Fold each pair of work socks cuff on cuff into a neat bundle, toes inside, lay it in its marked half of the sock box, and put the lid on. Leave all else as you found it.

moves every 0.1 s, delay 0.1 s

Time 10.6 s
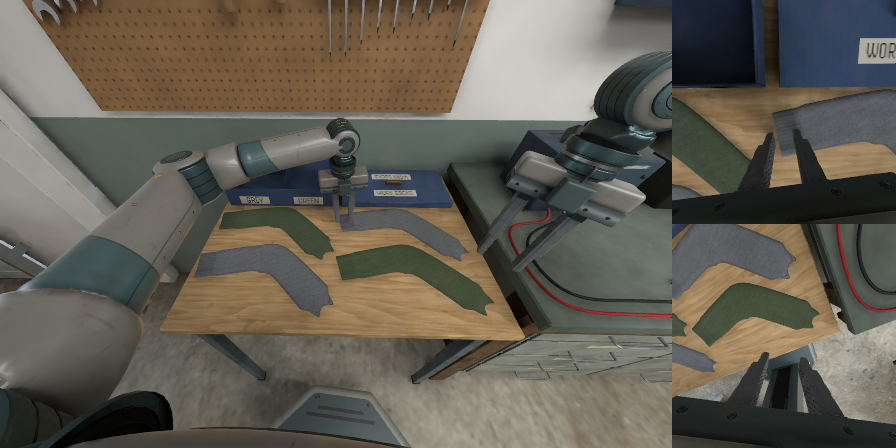C547 R574591310483598489580507441049e652557276 L504630372504600500599496512030e422570341 E506546

R520543545506506493500
R520544544507507492493
R520543544508508492500
R519545542507507492500
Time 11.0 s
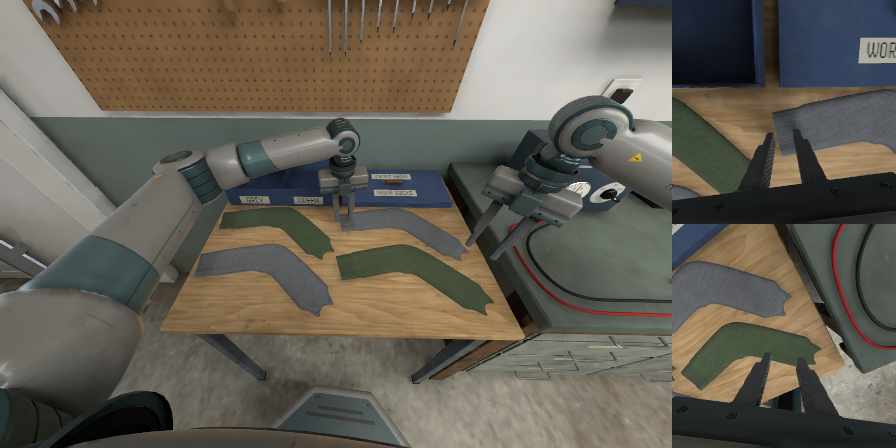C547 R581607326491600497576505435042e650564278 L504629372504600500599496512030e422569341 E506546

R516547539
R511546534503502497500
R507541526
R504531517
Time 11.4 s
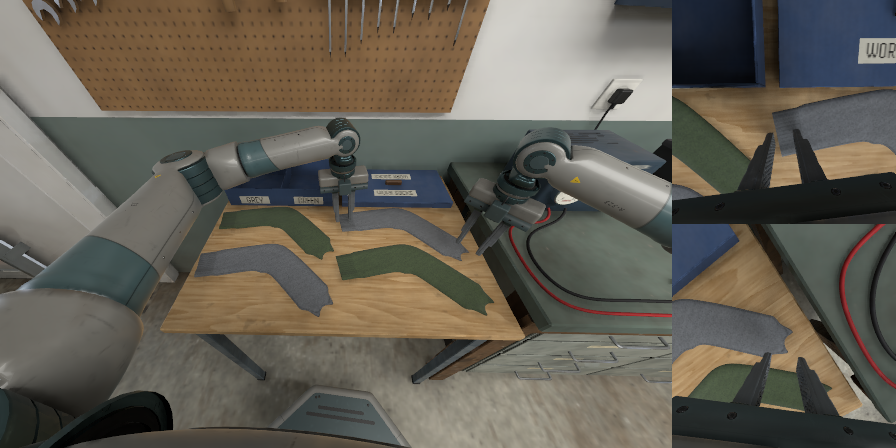C547 R586625341497600502573504432042e648571280 L504629372504600500599496512030e422570341 E506546

R502517509
R500506503
hold
hold
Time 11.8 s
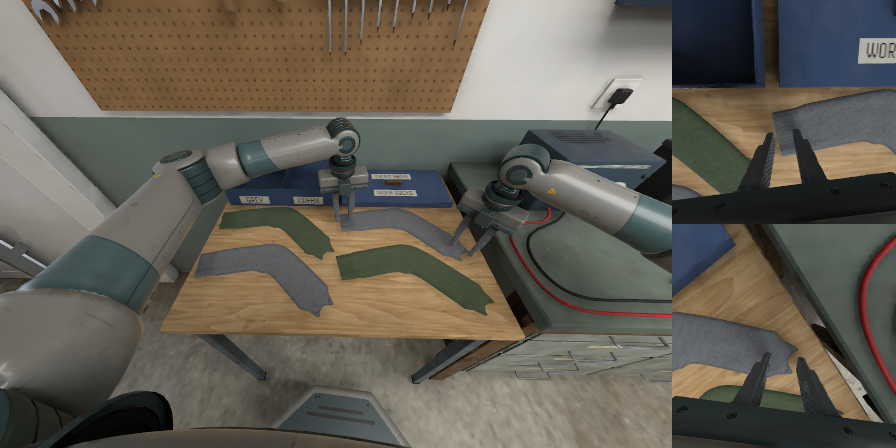C547 R587630343497600503573504431042e647573281 L504629372504600500599496512030e422570341 E506546

hold
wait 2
R498498499 L499498498
R498497499
hold
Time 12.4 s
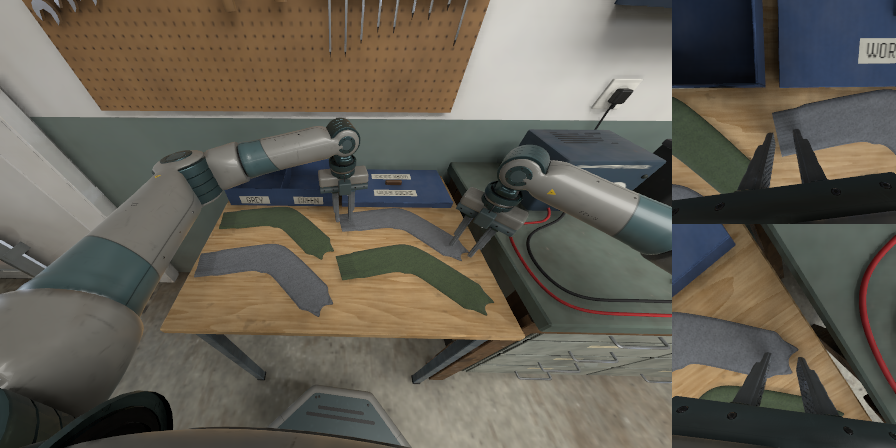C547 R587630343497600503573504431042e647573281 L504629372504600500599496512030e422569341 E506546

hold
hold
R499499499
R498504499500501500500 L499504500500501500500
R497509499 L499510501
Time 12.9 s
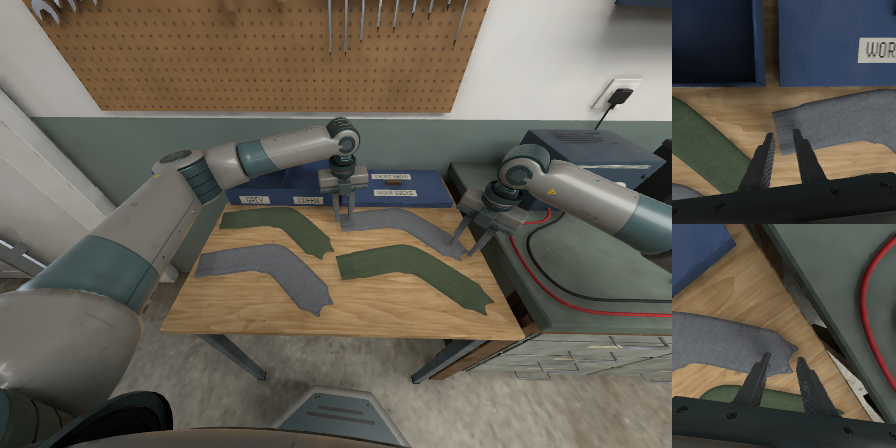C547 R587630343497600503572504431042e647573281 L504629372504600500599496512030e422570341 E506546

R497511499500501500500 L499513501500501500500
R498510499 L499511501
R499507499 L499508500
R499504499500500500484 L499505499500501500488
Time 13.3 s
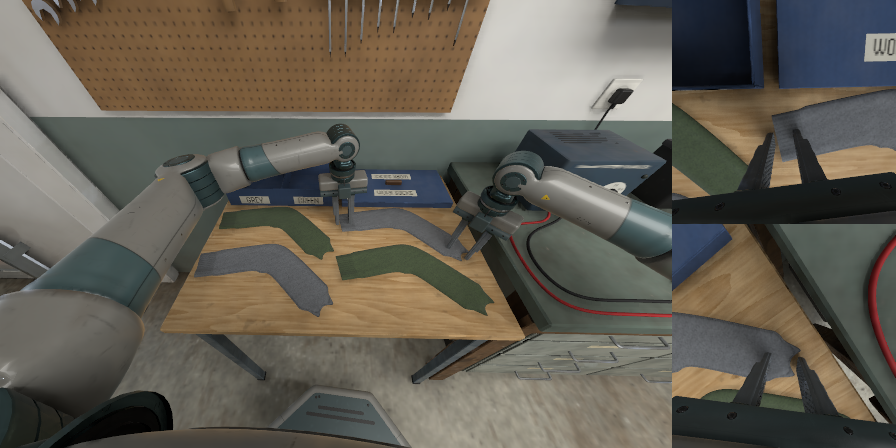C547 R586634343497600503572504431042e647575280 L504634373504600500599496511029e423572341 E506546

R498502500 L500503499
R497501501500500500471 L501502499500500500490
R496501502 L502502499500500500491
R496502503500500499495 L503502500500500500491
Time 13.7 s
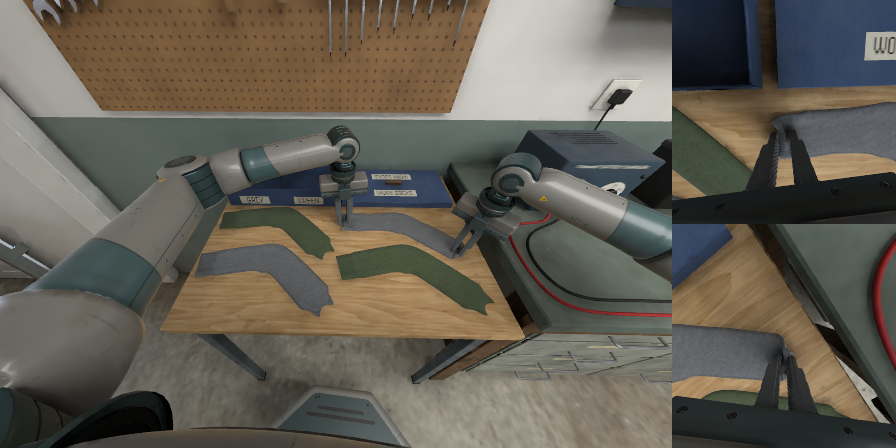C547 R586634344496600503572505431004e647575281 L505634373504600500599496510017e423572341 E506546

R495502504500500499495 L504502500500500500491
R495502504 L504502500
L502502499500500500494
R497502501
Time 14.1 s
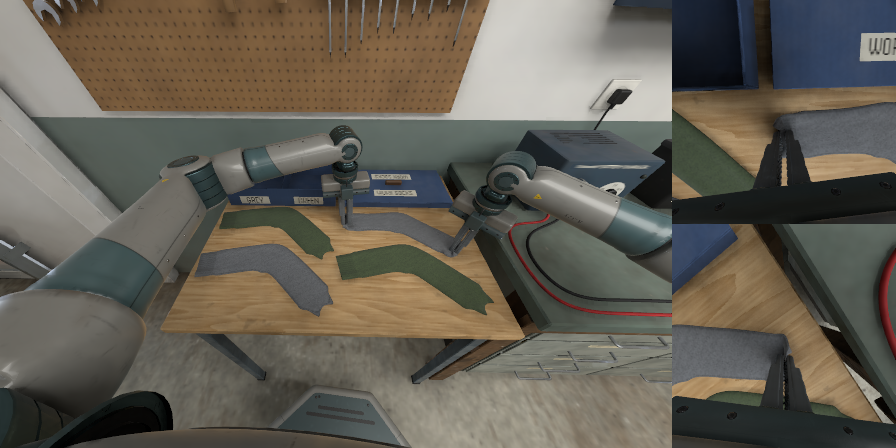C547 R584634346497600503572504431004e645576283 L506634373504600500599496510004e425572341 E506546

hold
hold
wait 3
R496488502 L499489501
R494473505 L497474504
